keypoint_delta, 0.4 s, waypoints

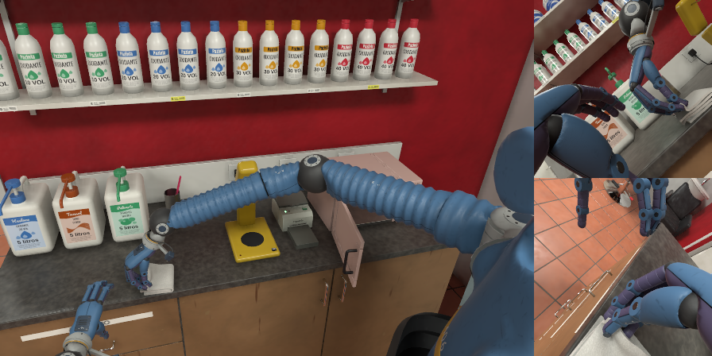R -367 919 896, 8 100 3, -94 9 -32, 0, tips 14 33 144, 23 46 142, 5 46 143, -11 42 137. L -441 896 766, -4 65 76, 4 76 -65, 116, tips 15 27 139, 23 -111 142, 6 -111 142, -10 -112 137. Camera 1821, 1 50 87, 100 -3 0

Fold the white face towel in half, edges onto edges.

R482500494519496507520499507t501512499i498494497m500495497r500501501 L500499500
